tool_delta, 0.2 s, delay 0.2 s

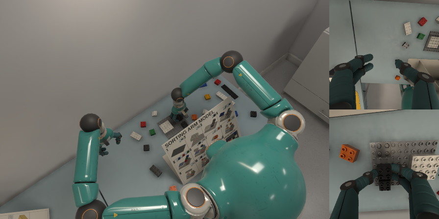R -11 1091 589, 0 100 -1, -83 0 -56, 25, tips 0 -21 145, 12 21 146, -12 21 147. L -323 868 333, 0 100 0, 81 0 59, 49, tips 0 34 145, 12 -32 146, -12 -32 146. Base. Camera 1932, -8 86 51, 100 9 0

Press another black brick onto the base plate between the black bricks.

R500500504500500500485t500527487i500479492m500479492 L500500500500500500501t500500500i500500500m500500500
